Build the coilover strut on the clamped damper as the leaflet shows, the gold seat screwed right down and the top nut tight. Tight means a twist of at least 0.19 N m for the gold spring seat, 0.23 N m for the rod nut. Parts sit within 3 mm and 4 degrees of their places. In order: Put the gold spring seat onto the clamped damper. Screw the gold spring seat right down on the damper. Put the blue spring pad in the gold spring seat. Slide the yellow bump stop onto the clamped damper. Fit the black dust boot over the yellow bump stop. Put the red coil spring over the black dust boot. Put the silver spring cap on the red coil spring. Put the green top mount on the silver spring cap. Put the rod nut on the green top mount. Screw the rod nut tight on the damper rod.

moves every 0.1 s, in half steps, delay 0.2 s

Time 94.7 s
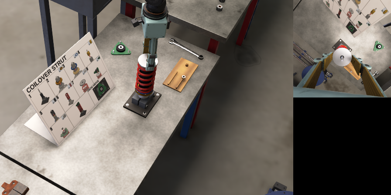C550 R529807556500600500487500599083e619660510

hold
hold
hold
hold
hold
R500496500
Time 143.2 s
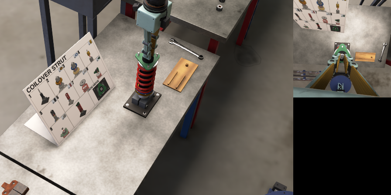C550 R529798556500600500561500579016e621657509

R501500502500584500500
R501500502500584500500
R500500500500584500500
R500500500500584500500
R500500500500584500500
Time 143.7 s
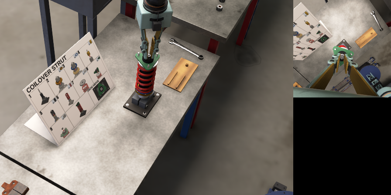C550 R529799556500600500600500506016e621657509

R501500502500584500500
R501500502500584500500
R501500502500584500500
R501500502500584500500
R501500502500584500500
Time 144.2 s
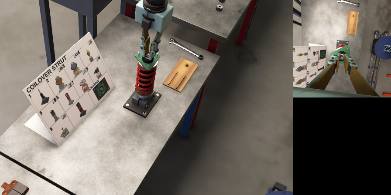C550 R529799557500600500581500441016e621658509

R500500500500584500500
R500500500500584500500
R500500500500582500500
R500500500500572500500
R500500500500558500500
